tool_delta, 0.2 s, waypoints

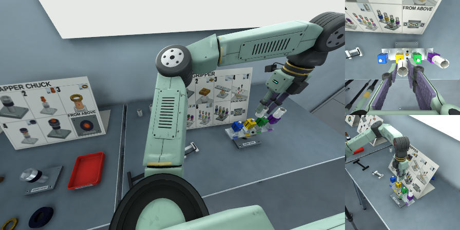R 358 316 321, -1 100 -1, 98 1 21, 25. Base. Head -12 48. Camera 541, 0 74 67, 100 0 0

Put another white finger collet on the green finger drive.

R501534505499501500475 B500500500 E500500
